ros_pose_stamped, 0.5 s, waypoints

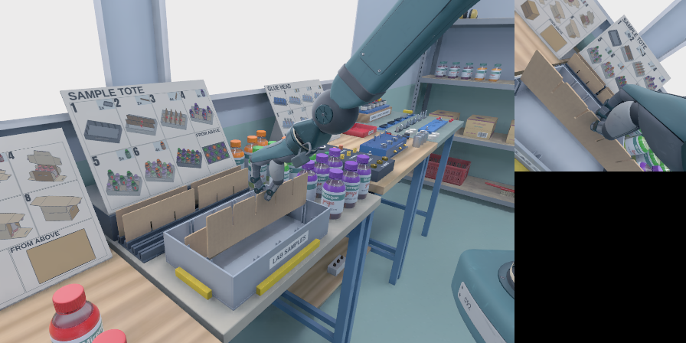R 427 -298 118, 4 -12 -99, 81 -58 10, 0, tips 15 41 123, 20 53 125, 5 53 125. Base. Camera 438 308 412, 1 -93 -37, -100 -2 3
pose: {position: {x: 0.4267, y: -0.2982, z: 0.1182}, orientation: {x: 0.887, y: 0.456, z: -0.011, w: 0.064}}
gripper: {position: 0.0000}
thumb: {thumb_x: 0.0153, thumb_y: 0.0413, thumb_z: 0.1233}
index: {index_x: 0.0200, index_y: 0.0531, index_z: 0.1249}
middle: {middle_x: 0.0054, middle_y: 0.0529, middle_z: 0.1249}
base: {forward: 0.0000, left: 0.0000, turn_left: 0.000}

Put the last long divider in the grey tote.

pose: {position: {x: 0.4256, y: -0.2982, z: 0.1107}, orientation: {x: 0.887, y: 0.457, z: -0.011, w: 0.064}}
thumb: {thumb_x: 0.0182, thumb_y: 0.0694, thumb_z: 0.1093}
index: {index_x: 0.0196, index_y: 0.0333, index_z: 0.1149}
middle: {middle_x: 0.0051, middle_y: 0.0432, middle_z: 0.1196}
